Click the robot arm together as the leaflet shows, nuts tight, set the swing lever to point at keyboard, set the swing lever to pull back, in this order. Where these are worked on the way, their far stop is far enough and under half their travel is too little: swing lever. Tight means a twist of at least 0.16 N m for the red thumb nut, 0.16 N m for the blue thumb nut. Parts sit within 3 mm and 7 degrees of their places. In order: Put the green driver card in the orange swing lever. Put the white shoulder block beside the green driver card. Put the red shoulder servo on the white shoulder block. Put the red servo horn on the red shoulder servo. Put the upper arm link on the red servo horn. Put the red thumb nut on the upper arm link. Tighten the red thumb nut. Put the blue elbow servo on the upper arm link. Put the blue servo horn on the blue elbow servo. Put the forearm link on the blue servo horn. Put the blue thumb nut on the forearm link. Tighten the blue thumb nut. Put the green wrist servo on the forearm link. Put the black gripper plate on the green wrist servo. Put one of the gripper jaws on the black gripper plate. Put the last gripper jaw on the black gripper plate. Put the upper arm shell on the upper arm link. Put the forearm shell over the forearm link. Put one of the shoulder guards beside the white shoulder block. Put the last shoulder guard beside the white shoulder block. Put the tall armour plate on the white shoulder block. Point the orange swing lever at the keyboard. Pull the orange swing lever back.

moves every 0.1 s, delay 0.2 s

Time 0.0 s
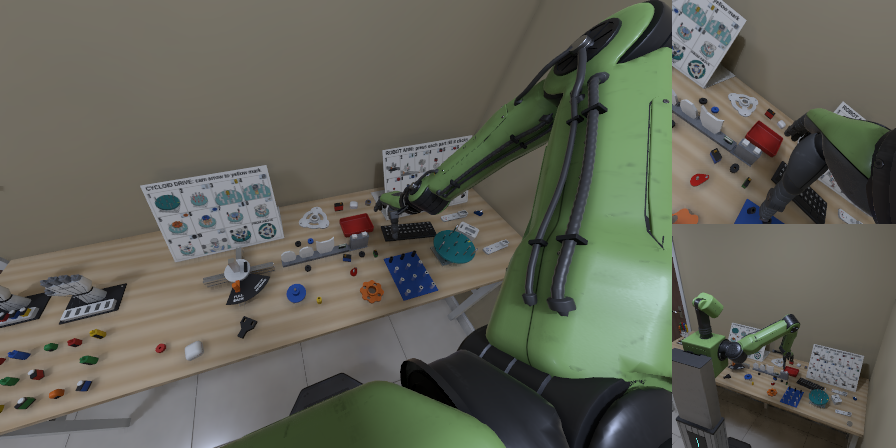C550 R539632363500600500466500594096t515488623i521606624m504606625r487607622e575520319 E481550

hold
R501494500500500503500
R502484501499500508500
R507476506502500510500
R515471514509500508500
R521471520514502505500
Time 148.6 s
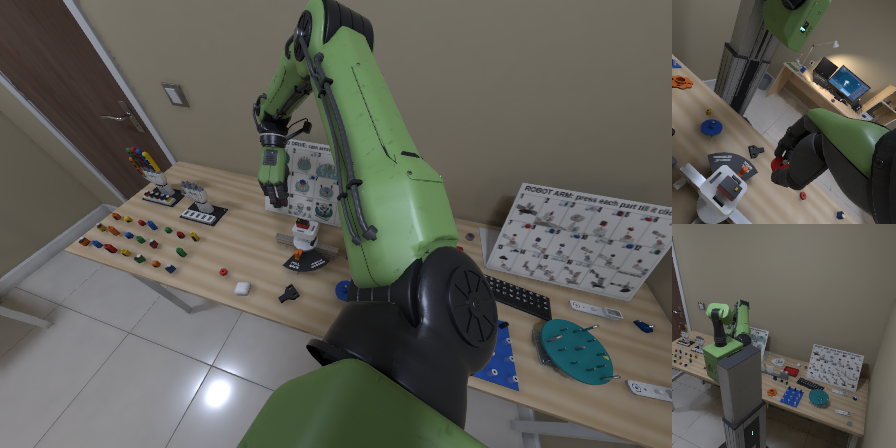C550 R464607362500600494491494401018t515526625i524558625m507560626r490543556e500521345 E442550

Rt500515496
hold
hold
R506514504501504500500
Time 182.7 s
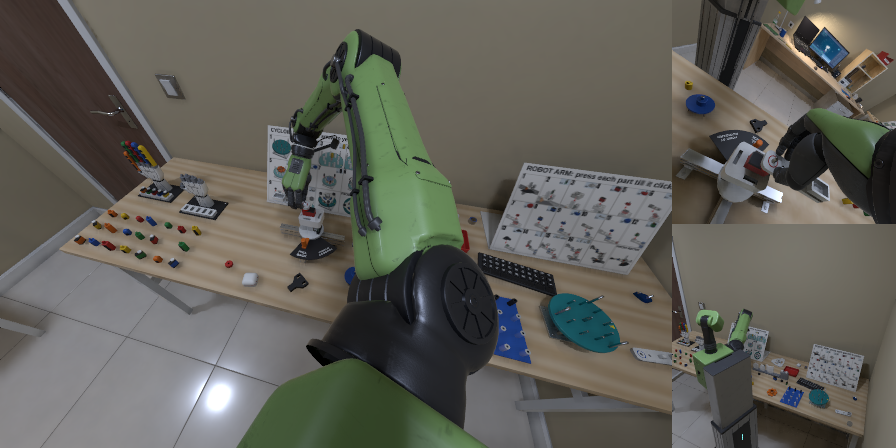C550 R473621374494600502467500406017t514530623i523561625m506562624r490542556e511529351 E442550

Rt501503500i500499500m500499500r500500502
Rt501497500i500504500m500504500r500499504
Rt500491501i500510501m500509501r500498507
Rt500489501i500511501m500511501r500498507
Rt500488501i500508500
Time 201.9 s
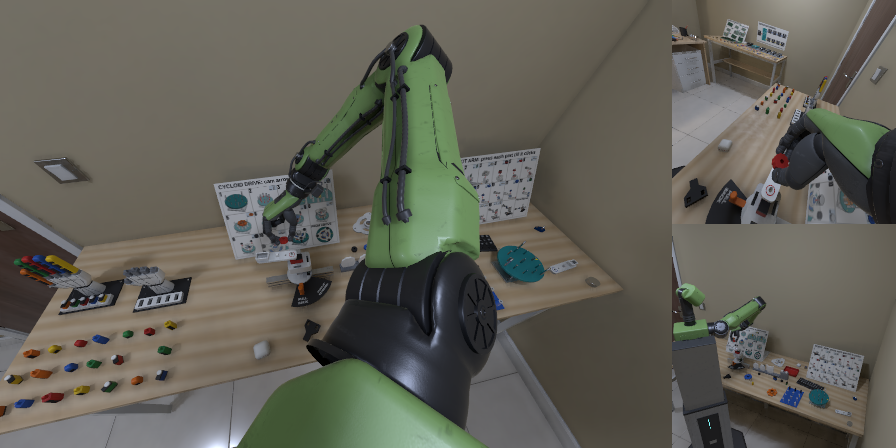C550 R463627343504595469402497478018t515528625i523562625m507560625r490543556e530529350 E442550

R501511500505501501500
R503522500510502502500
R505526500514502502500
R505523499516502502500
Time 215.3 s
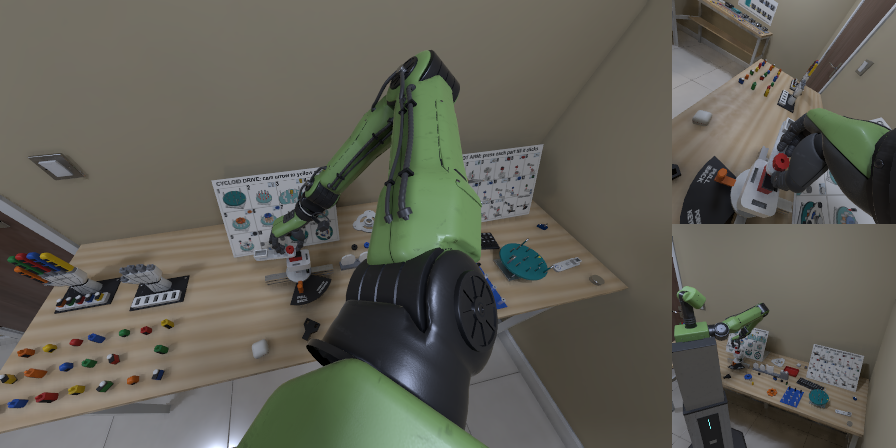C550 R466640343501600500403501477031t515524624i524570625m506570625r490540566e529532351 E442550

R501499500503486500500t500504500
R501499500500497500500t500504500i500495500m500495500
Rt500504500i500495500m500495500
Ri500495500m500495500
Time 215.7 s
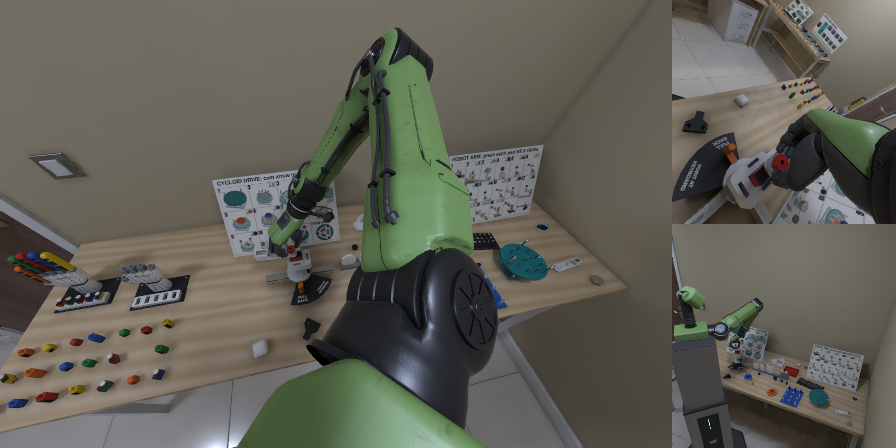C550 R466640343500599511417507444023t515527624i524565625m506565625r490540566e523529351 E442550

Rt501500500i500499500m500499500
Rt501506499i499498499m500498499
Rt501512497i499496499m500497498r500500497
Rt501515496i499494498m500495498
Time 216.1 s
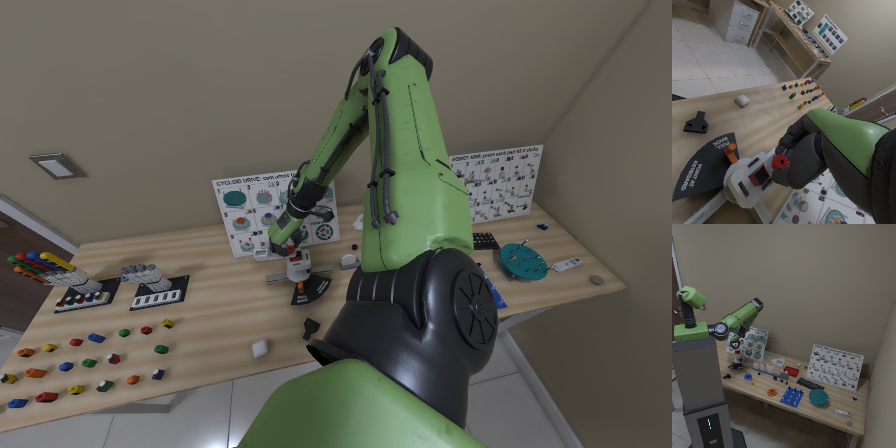C550 R466640343501599511418507444020t515528625i524562626m506563626r490540566e523529351 E442550

Rt501513496m500494498r500500497
R499500500498509500500t501514496i499492498m500493498r500500497
R499500500495521500500
R500500501493528501500i499493498m499493497r500500497
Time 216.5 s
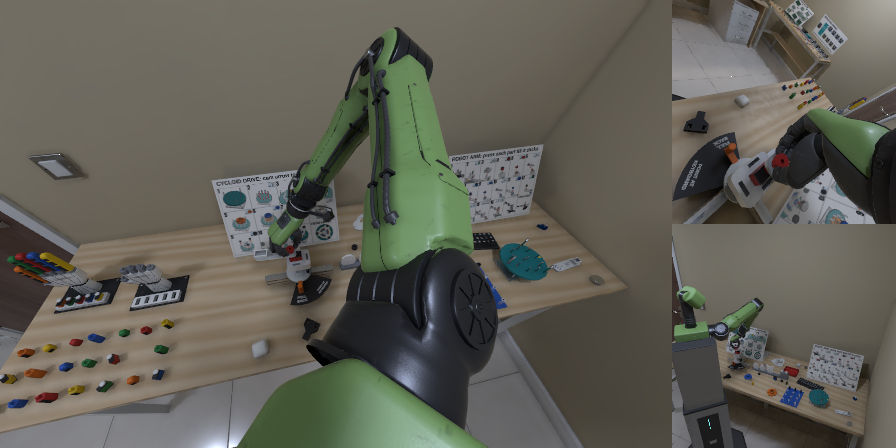C550 R466640343501599511417507445017t515530624i524562625m506562625r490540562e524530351 E442550

R500500502491529503500i499494498r500501497
R500500502488529504500
R501500502487528504500
R500500502490519503500t503514496m500494498r500501498
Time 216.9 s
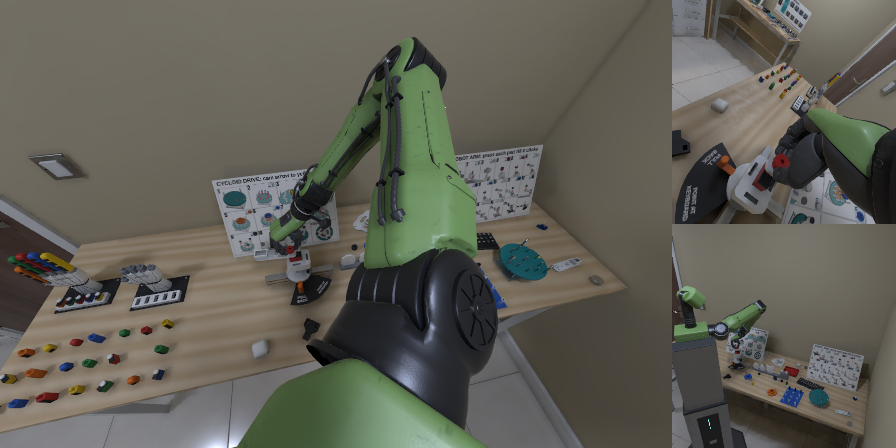C550 R466640343500600499402500480017t514530624i524561625m506562625r490541558e534535351 E442550

R500500501496509501500t503513496
R499500500499502500500t501506499i499497499m500497499r500501500
Rt499500500i500501500m500501500r500499501
Rt499498500i500502500m500502500
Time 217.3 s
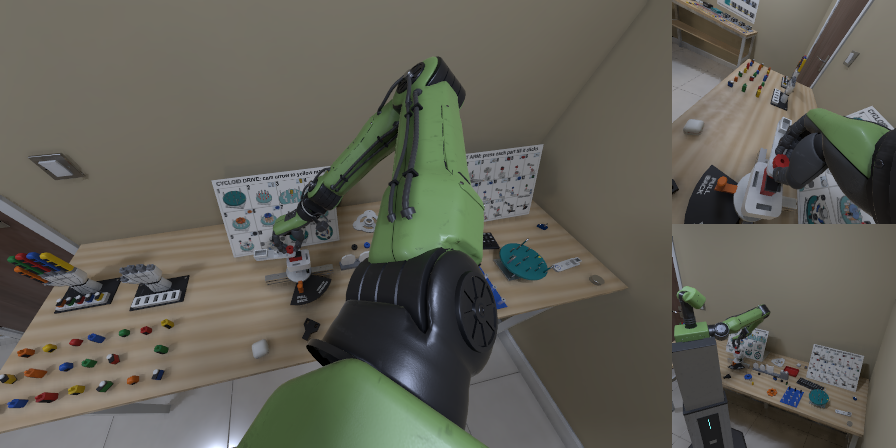C550 R466640344496599488400496504017t515530624i524562625m506562625r490542556e538538350 E442550

Rt500498500i500503500m500503500r500499501
Rt500497500i500504500m500504500
Rt500495500i500506500m500506500r500500503
Rt501497500r500500505
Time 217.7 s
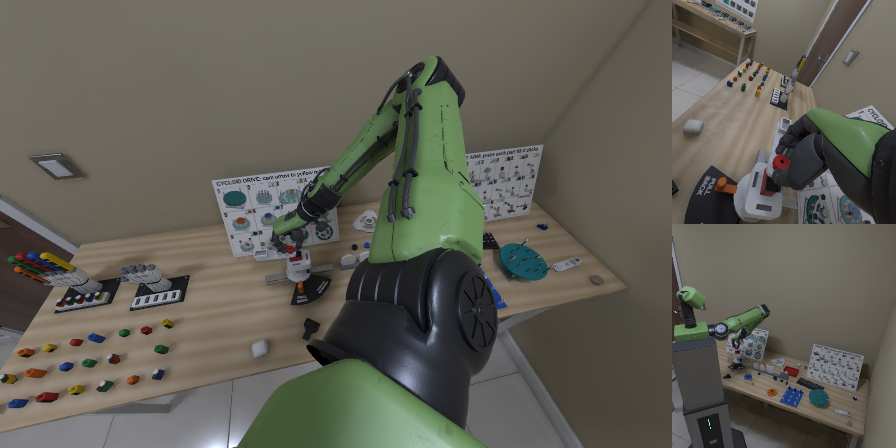C550 R466640344496599488400496503022t514527624i524564625m506564625r490541558e539538350 E442550

Rr500499506
Rr500500505
Rr500500503
R500500499506488498500
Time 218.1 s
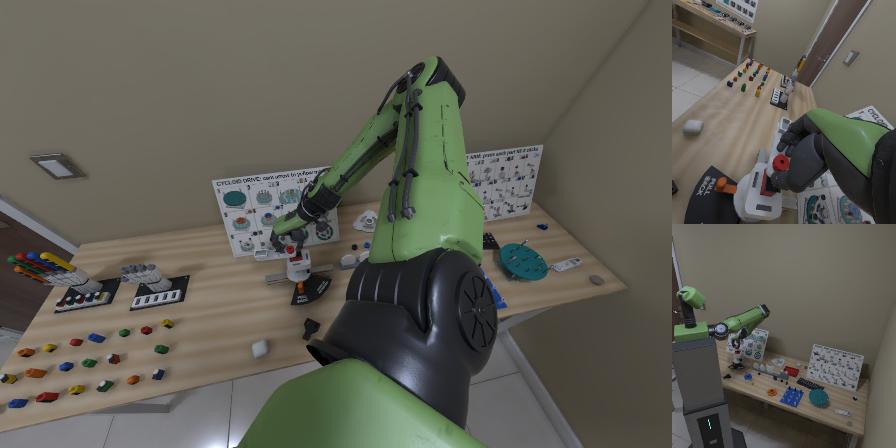C550 R466640344496599488400496503031t515524624i524569625m506570625r490540564e539538350 E442550

R499500497515471496500
R499500497517460495500
R499500497514456497500t500502500i500498500m500499500
R500500498509468498500t500505500i500495500m500495500
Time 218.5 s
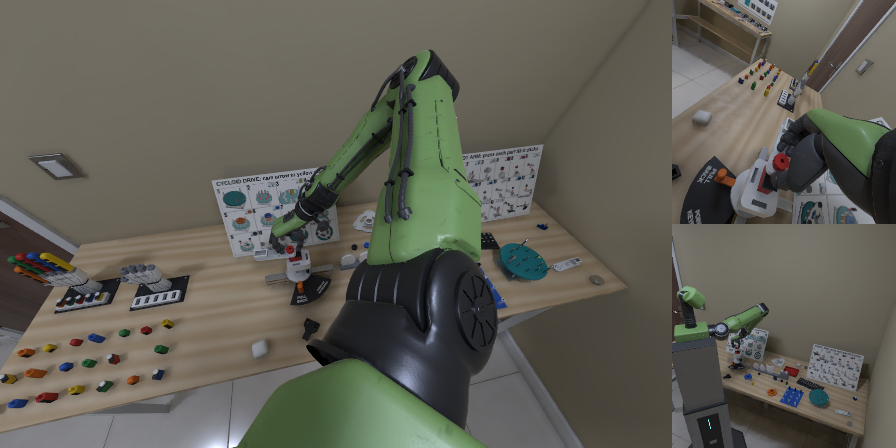C550 R466640343501600500403501477031t515524624i524569625m506570625r490540566e529532351 E442550

R501499499504485500500t500505500i500495500
R501499500t500505500i500495500m500495500
Rt500499500i500495500m500495500
Rt500499500i500494500m500495500
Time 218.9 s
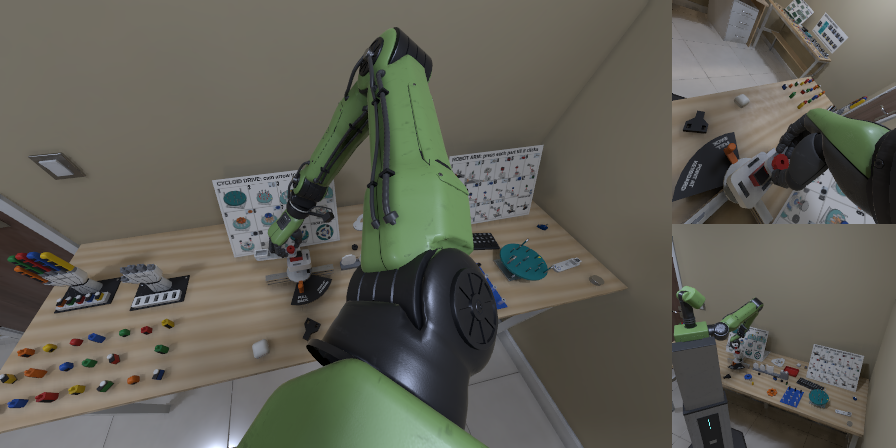C550 R466640343500599512418507443022t515528624i524565625m506565625r490540566e523529351 E442550

Rt500502499i499498499m500499499
Rt501509498i499497498m500498498r500500499
Rt501514497i499495498m500496498r500500497
Rt501515496i499493498m500494498
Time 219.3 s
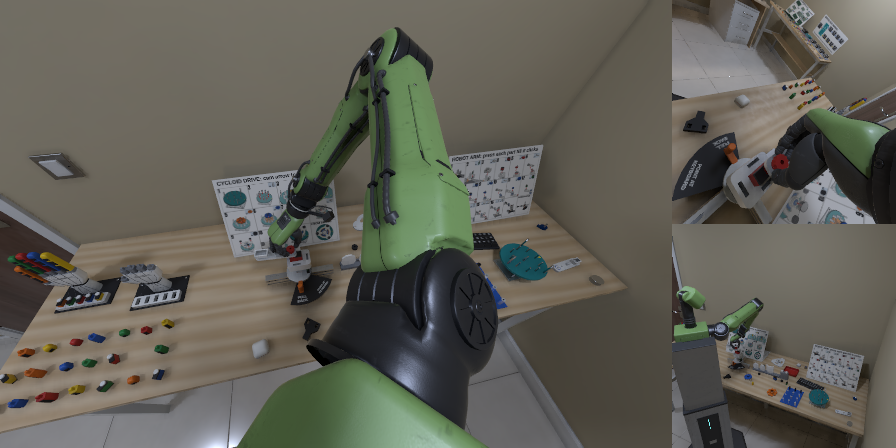C550 R466640343500599512418507444020t515528624i524562626m506562625r490540566e524529351 E442550

Ri498492498r500500497
R499500500498509500500i498491497m500493497r500500497
R499500500495521500500
R499500501492528501500i499492498m500494498r500500497
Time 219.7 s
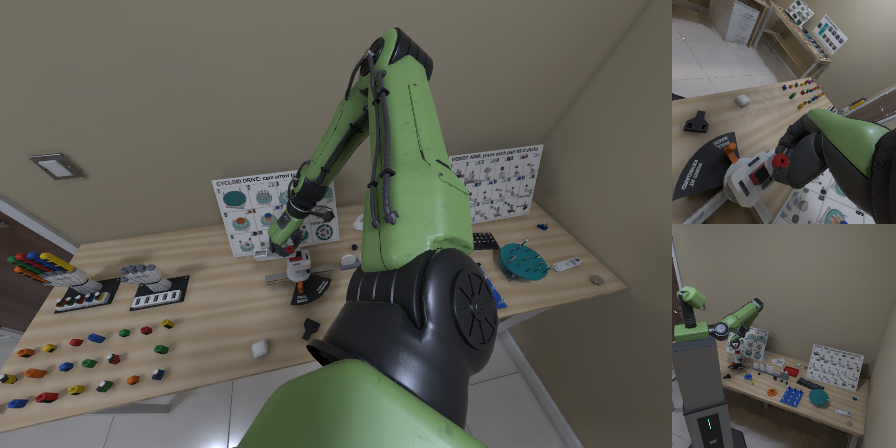C550 R466640343501599511417507445017t515530624i524562625m506562625r490540562e524530351 E442550

R500500502490529503500
R500500502489529504500i499493498r500501497
R500500502487528504500
R500500502490520503500
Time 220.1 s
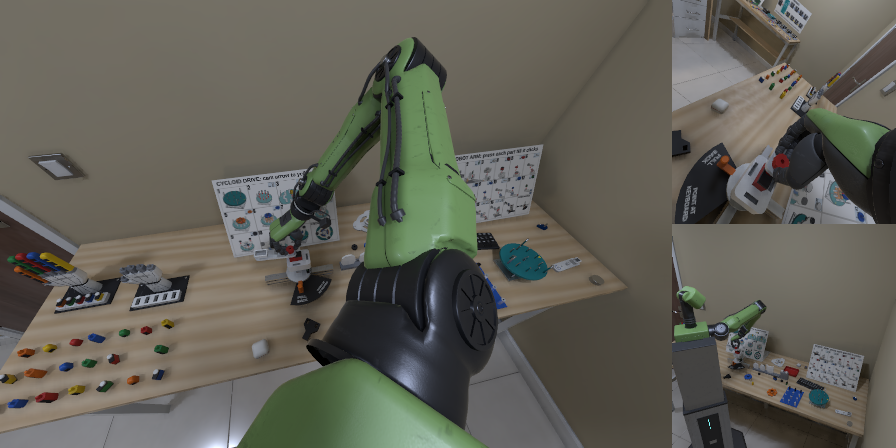C550 R466640343500600499402500480017t514530624i524561625m506562625r490540558e534535351 E442550

Rt502512497i499494498m500494498r500501499
Rt501505499i499497499m500497499
R499500500500500500500t500499500i500501500m500501500r500500501
Rt500498500i500502500m500502500r500499501
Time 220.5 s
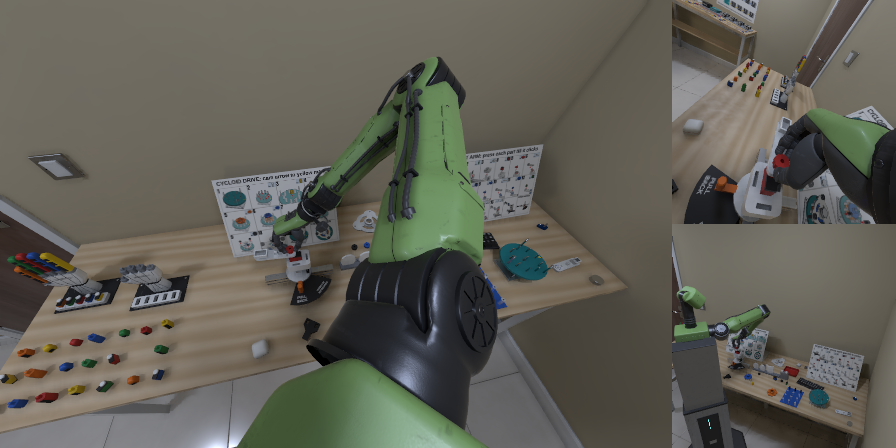C550 R466640344496599488400496503017t514530624i524561625m507562625r490542556e539538350 E442550

Rt500498500i500503500m500503500
Rt500497500i500504500m500504500
Rt501495500i500507500m500505500r500499503
R500500499t501497500m500504500r500499505
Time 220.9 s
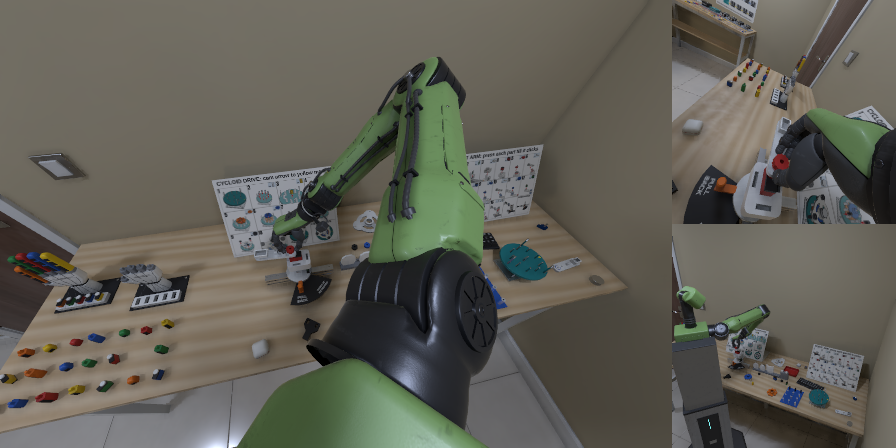C550 R466640344496599488400496503024t514527624i524565625m507565625r490541557e539538350 E442550

Rt501499500r500499506
Rr500500505
hold
R500500499506488498500r500500502
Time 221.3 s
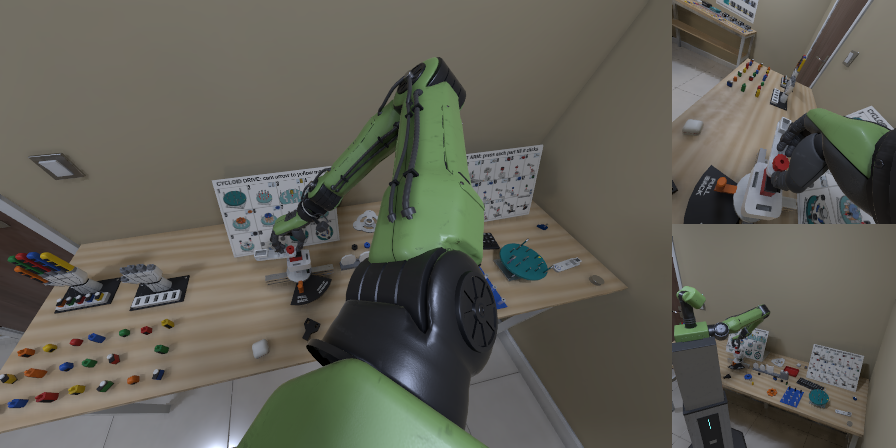C550 R466640344496599488400496503031t515524624i524570626m507569625r490540564e539538350 E442550

R499500497514471495500r500500501
R498500497517460495500
R498500497514457497500
R500499498509468499500
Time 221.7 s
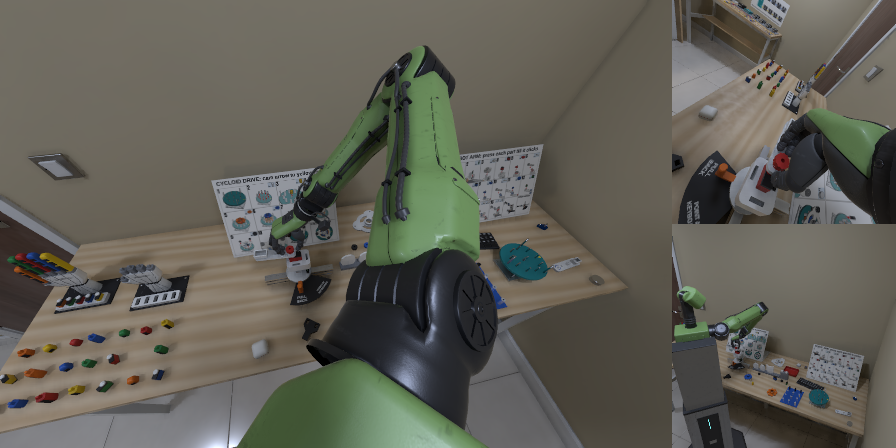C550 R466640343502600503405503469031t515524624i524570626m507569625r490540566e529532351 E442550

R501499500504485500500
hold
hold
R499501499500501499500
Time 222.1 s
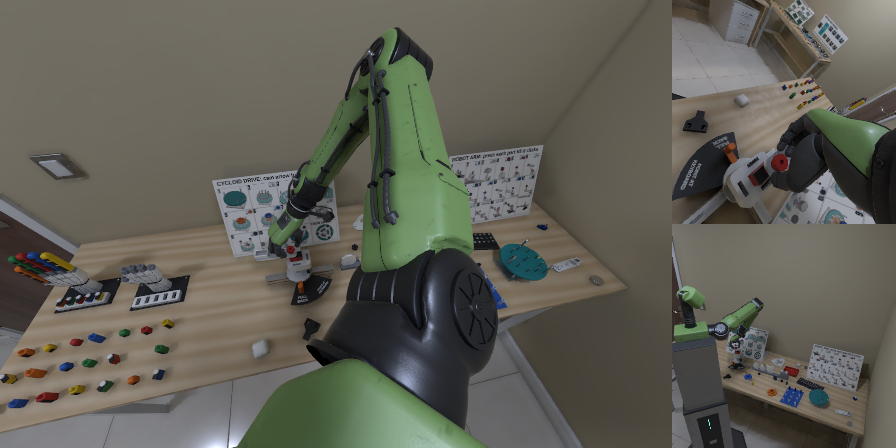C550 R466640343500599512418507444031t515524624i524570626m507569625r490540566e523529351 E442550

R499502499501501498500t500504500i499495500m500496500
R499501499501500499500i499494500m500495500
Rt500504500i500494500m500495500
Rt500504500i500494500m500495500
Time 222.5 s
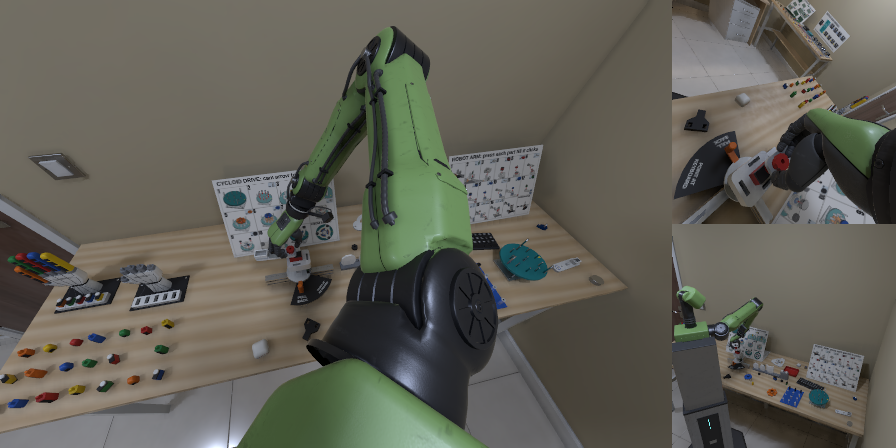C550 R466641343502599513418509444025t515527624i524566626m507566625r490540566e522529351 E442550

Rt500504500i500494500m500495500
Rt500499500i500499500m499500500
Rt501505499i499497499m500498499
Rt501511497i499495498m500496498r500500497
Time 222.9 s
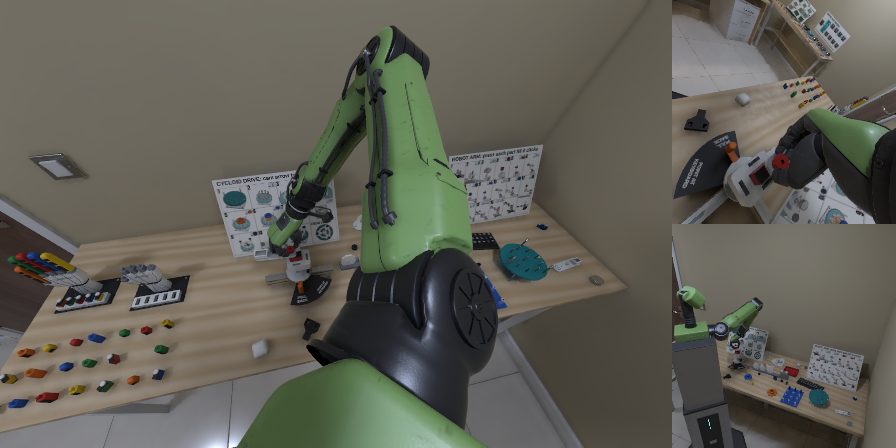C550 R466640343502599513418509444020t515528625i524562626m506563626r490540566e522529351 E442550

R500500500499502500500t501515495i499493497m500494497
R500500500497512501500t501511497i499494498m500495498r500500497
R499500501494523501500t501512497i499493498m500494498r500500497
R500500502492529502500
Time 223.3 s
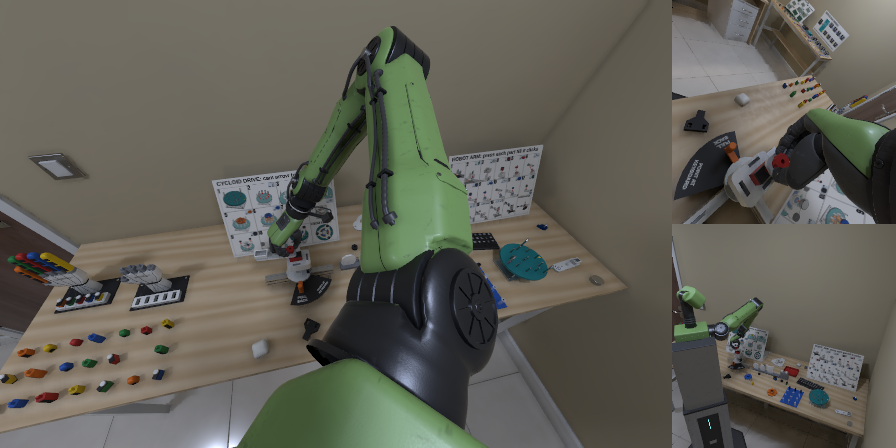C550 R466640343502599511414507449017t515530624i524562625m506562625r490540563e524530351 E442550

R500500502490530503500r500500497
R501500502488529504500
R501500502488526504500t503513497i499493498m499493498r500501497
R500500501492516503500
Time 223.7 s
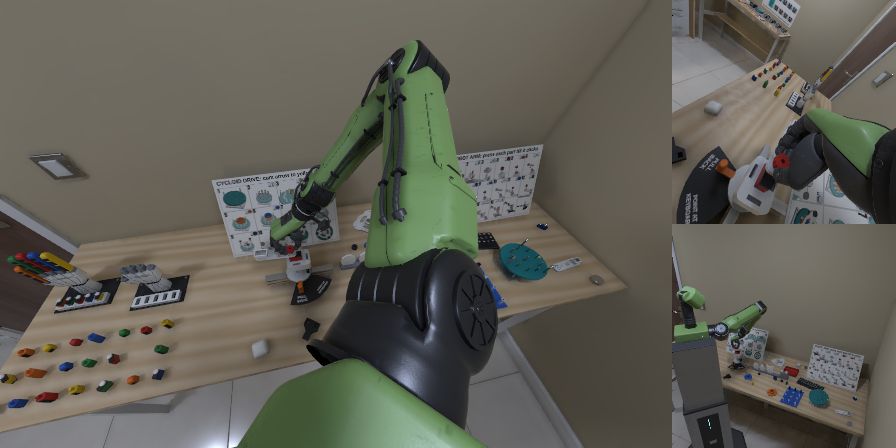C550 R466640343500600496401500488017t514530624i524561625m507562625r490540559e534535351 E442550

R500500500497506501500t502510497i499495498m499495498
Rt500503499i499498499m500498499r500499501
Rt500499500i500501500m501501500
Rt500498500i500502500m501503500
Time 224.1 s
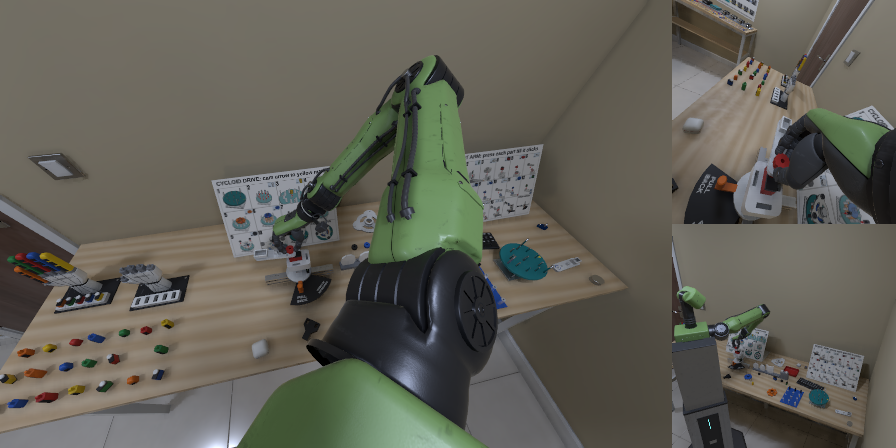C550 R466640344497599489400497503018t514529624i524562625m506562625r490541557e538537351 E442550

Rt500497500i500504500m500504500
Rt500496500i500505500m500505500
Rt501496500i500506500m500505500r500500504
Rt501498500r500500505
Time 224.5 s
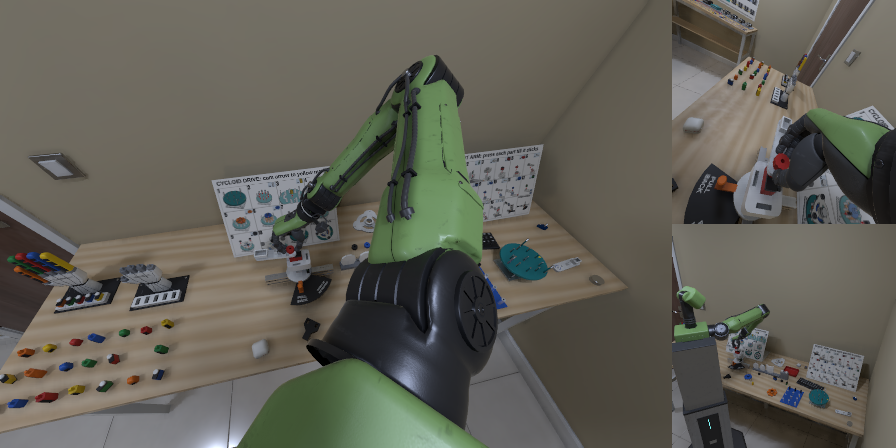C550 R466640343497599489400497503025t514526624i524566625m507566625r490540558e538537350 E442550

Rr500500505
Rr500500504
R500500500501498499500
R499500499508484497500
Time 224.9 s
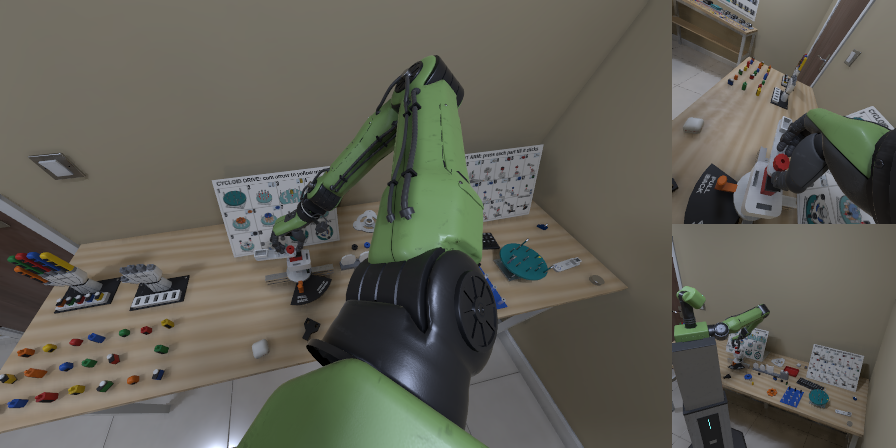C550 R466640343497599489400497503031t514524624i524570625m507570625r490540564e538537350 E442550

R499500497515467495500
R498499496516458496500
R498499497513459497500t501503500i500496500m500496500
R500499498507473498500t501504500i500495500m500495500
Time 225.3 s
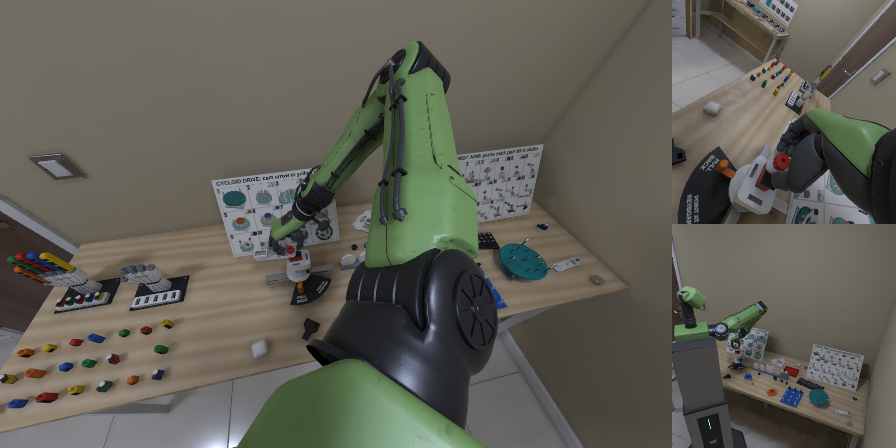C550 R466640343503600506406504465031t514524624i524570625m507570625r490540566e528531351 E442550

Rt500504500i500495500m500495500
R501500500500498500500t500503500i500495500m500495500
Rt500498500i500495500m500495500
Ri500495500m500495500
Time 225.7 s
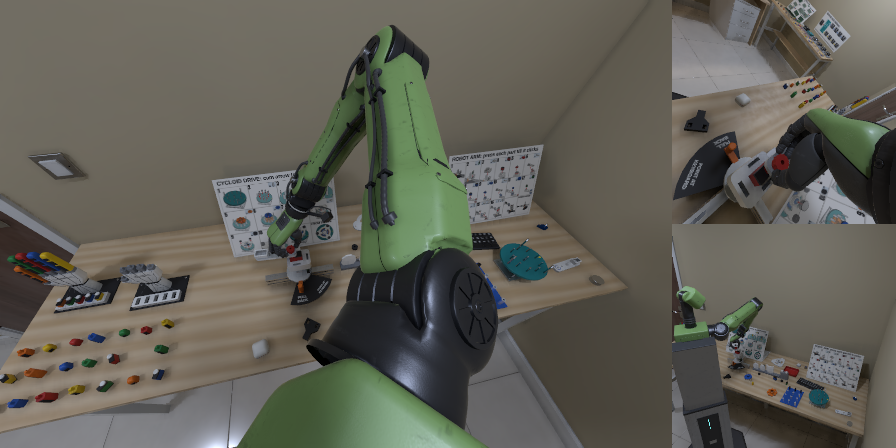C550 R466640343502599512418509444022t515527624i524564625m507564625r490540566e521529351 E442550

Rt500502500i499498499m499498499
Rt501509499i499497499m499497498r500501499
Rt501515497i499495498m499495497r500500497
Rt501509498i499496499m500496499
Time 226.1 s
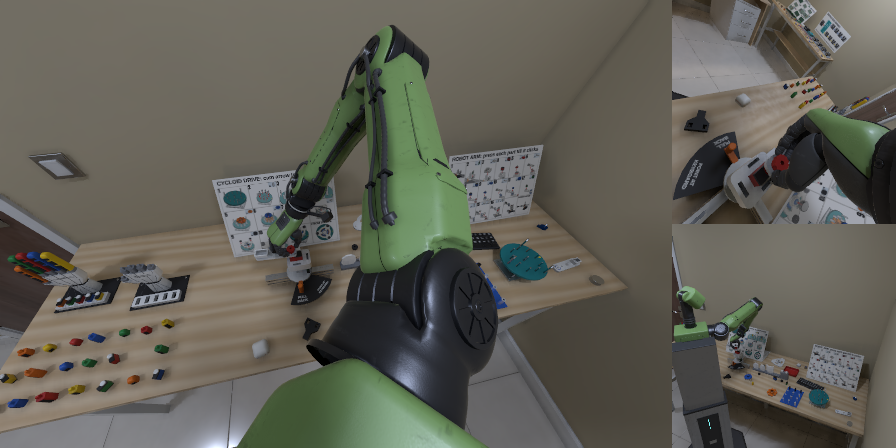C550 R466640343502599512418509444019t515527624i524561625m506562625r490540565e522529351 E442550

R500500500500502500500t500509498i499494498m500495498r500500497
R500500500497513501500i499493498m500494498r500500497
R500500501494524502500r500500497
R501500502492529502500i499495499r500500497
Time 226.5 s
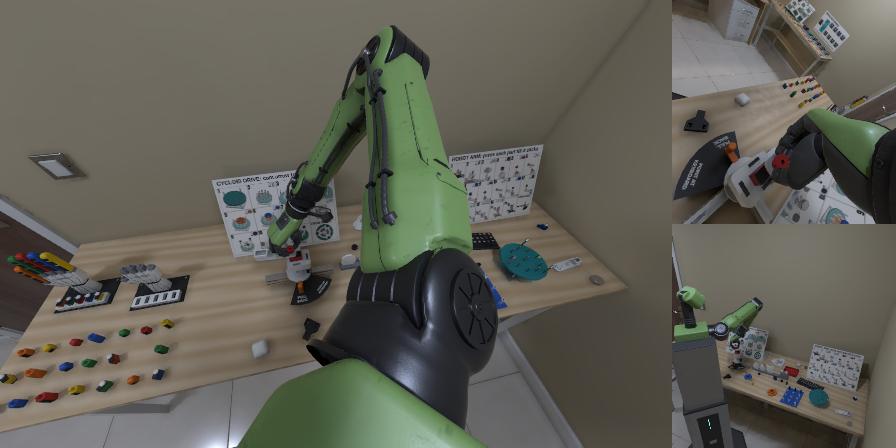C550 R466640343502599511414507450017t514529624i524561625m506561625r490540561e524529351 E442550

R501500503490529503500
R501500503488528503500t503510498i499494498r500501498
R501500502488526504500t503511497r500501498
R501500501492517503500t503512496i498493497m500493497
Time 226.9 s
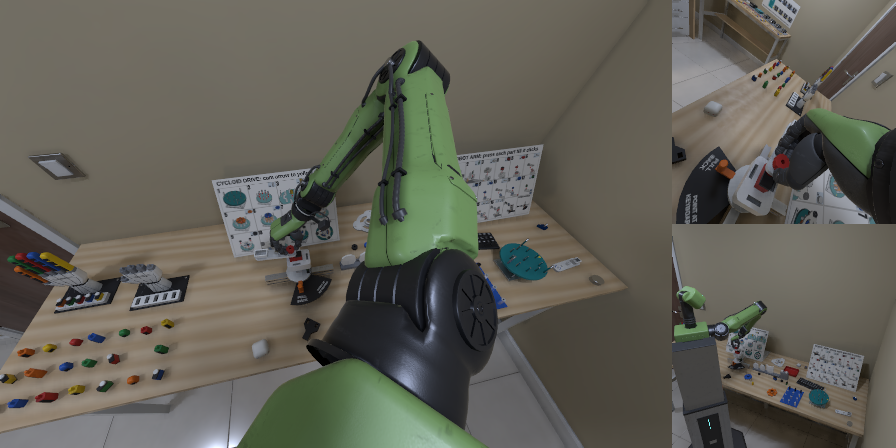C550 R466640344500600496401500488017t514529624i524561626m506561625r490540558e534535351 E442550

Rt502508498i499495498m500495498
R500500500t500502500i500498500m500498500
Rt500499500i501500500m500501500r500500501
Rt500498500i500502500m500502500
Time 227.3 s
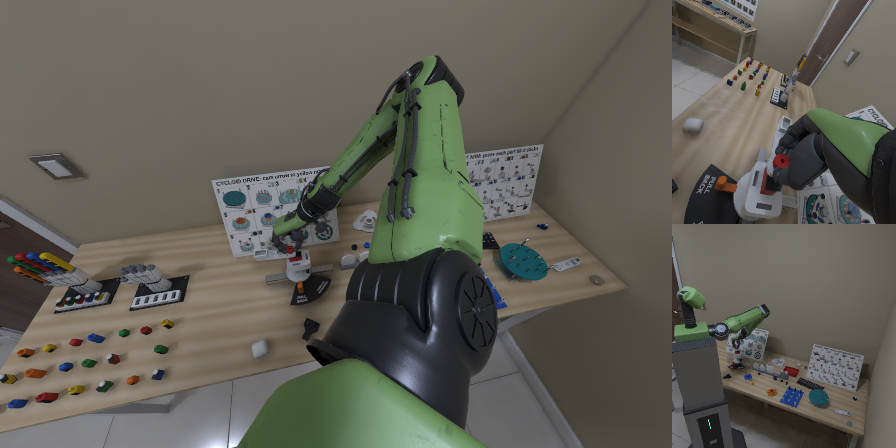C550 R466640343496599489400497503018t514529624i524561625m506562625r490541557e538538350 E442550

Rt500497500i500504500m500504500
Rt500496500i500504500m500504500
Rt500496500i499507500m500506500r500499504
Rt501498500r500499506
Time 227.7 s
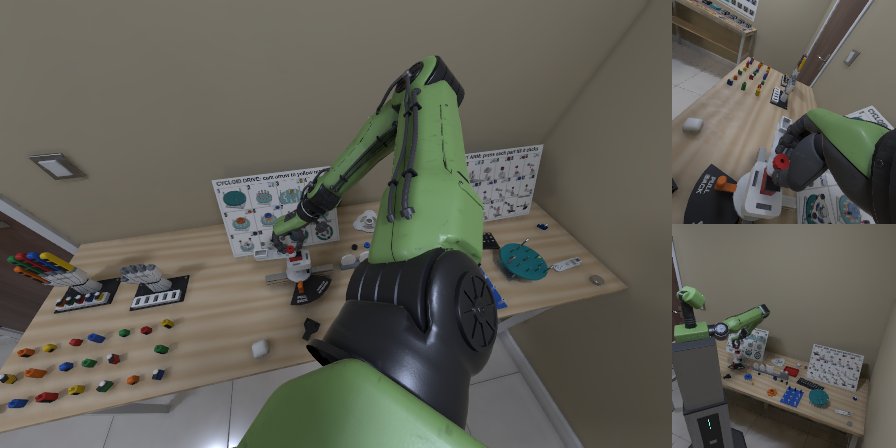C550 R466640344496599489400497503025t514525624i525565626m506566625r490541558e538538350 E442550

Rr500499506
Ri500501500r500500504
R500500500502497499500
R499500498508483497500
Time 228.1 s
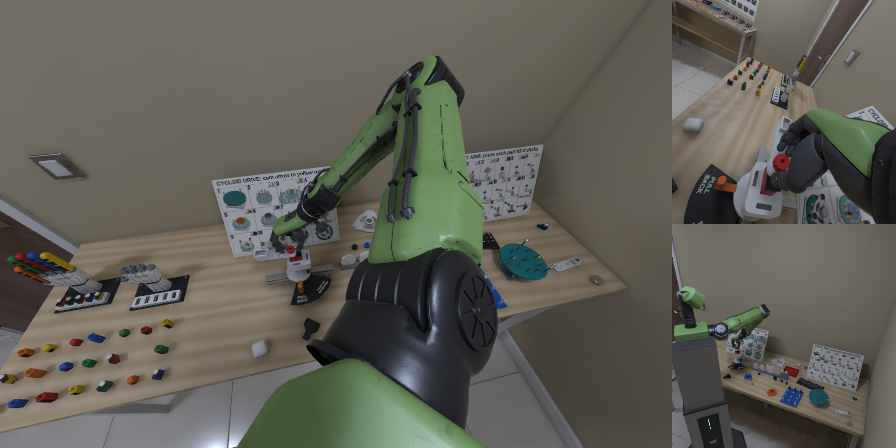C550 R466640344496599489400497503032t515523624i524570626m506570625r490540565e538538350 E442550

R499500496515468495500r500500501
R498500496516459496500
R499499497513459497500t500504500i500495500m500495500
R500499499507473498500i500494500
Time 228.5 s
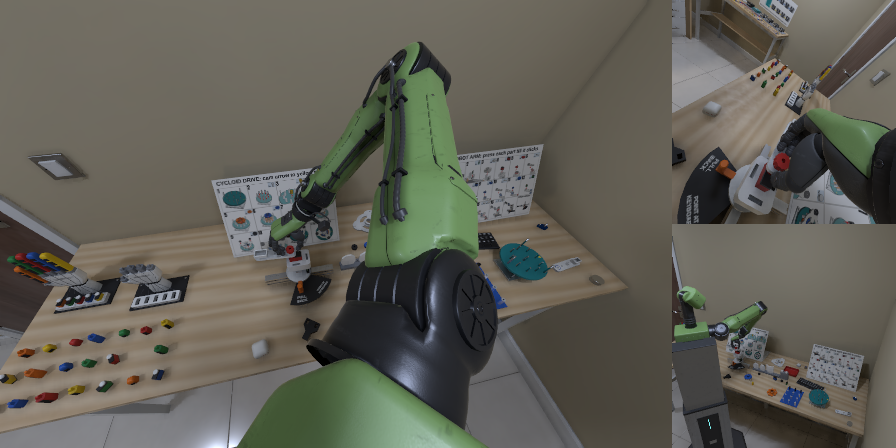C550 R466640343502600506406504465032t515523624i524570626m506570625r490540566e528532351 E442550

R500500500502489499500t500504500i500494500m500495500
Rt500504501i500494500m500495500
Rt500504500i500494500m500495500
Rt500499500i500498500m500494500
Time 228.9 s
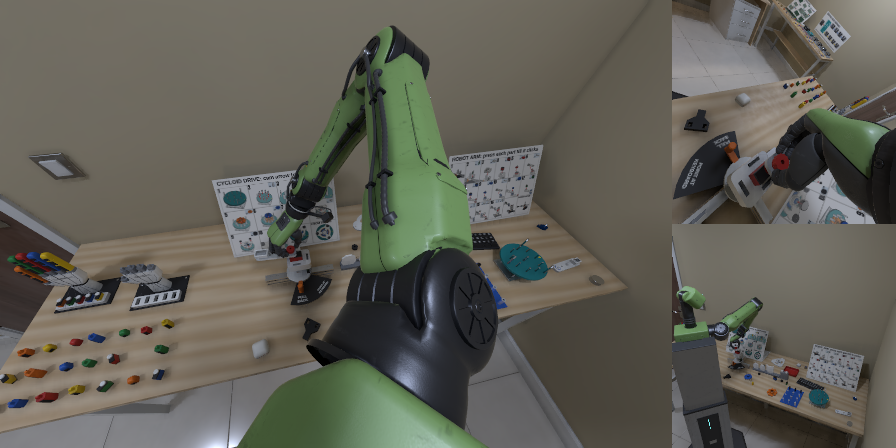C550 R466640343502599512418509444021t515528624i524563626m506564626r490540566e521529351 E442550

Rt500505498i499496498m500498498
Rt501512497i499495498m500496498r500500497
R501500500500502500500t501515496i499494498m500496497
R500499501497512501500t501513497r500500497
